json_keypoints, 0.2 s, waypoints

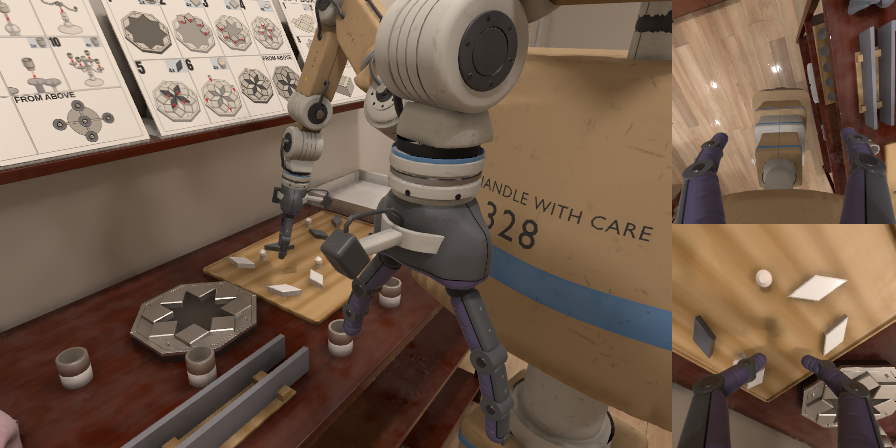R 35 -608 836, 18 -11 -98, 55 83 1, 40, tips 0 -28 146, 0 28 146. L 283 -32 1032, 0 0 -100, 0 -100 0, 126, tips 0 75 146, 0 -74 147. Base. Camera 513 140 1276, -59 -70 -40, -77 64 1
{"right": {"points": [13.8, -594.3, 953.0, 18.6, -632.7, 835.5, 51.7, -582.9, 835.8], "thumb": [0.0, -28.4, 145.9], "index": [0.0, 28.0, 146.4]}, "left": {"points": [283.7, -31.8, 1152.1, 283.4, -104.7, 1032.0, 283.4, 41.4, 1032.3], "thumb": [0.0, 74.6, 146.0], "index": [0.0, -74.1, 146.5]}, "base": [0.0, 0.0, 0.000]}

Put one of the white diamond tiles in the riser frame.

{"right": {"points": [-33.2, -592.7, 952.2, -34.5, -627.2, 833.5, -0.7, -577.9, 833.9], "thumb": [0.0, -29.0, 145.3], "index": [0.0, 27.5, 146.7]}, "left": {"points": [283.6, -32.0, 1152.2, 283.3, -104.7, 1032.0, 283.3, 41.4, 1032.5]}}
